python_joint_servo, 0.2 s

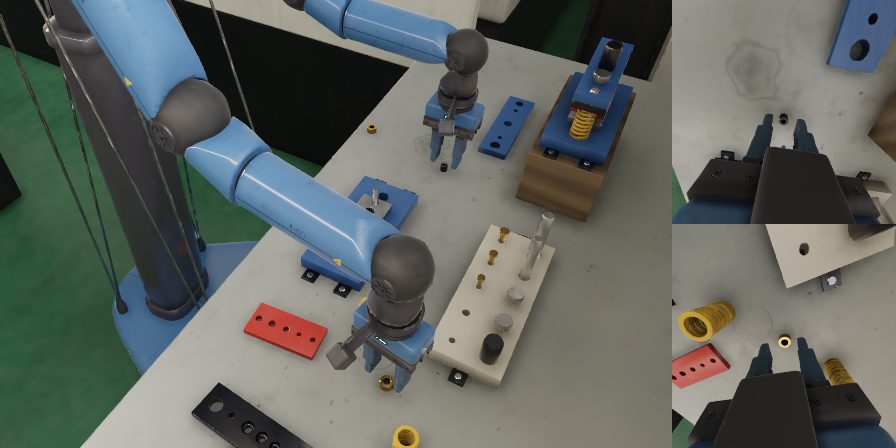R joints 12 25 60 0 -85 -87, 567 -321 41, 0 0 -100, 97 -26 0, 38. L joints -8 12 77 0 -90 92, 506 156 35, 0 0 -100, 100 -10 0, 32. Torso joints 799. Base. Camera 672 -741 789, -28 63 -73, 91 41 0
right.servo_j([0.215, 0.432, 1.051, 0.004, -1.484, -1.525])
right.gripper.move(0.038)
left.servo_j([-0.138, 0.216, 1.349, 0.000, -1.568, 1.614])
left.gripper.move(0.032)
torso.move(0.799)
base.move(0.000, 0.000, 0.000)

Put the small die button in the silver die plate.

left.servo_j([-0.139, 0.219, 1.310, 0.000, -1.531, 1.614])
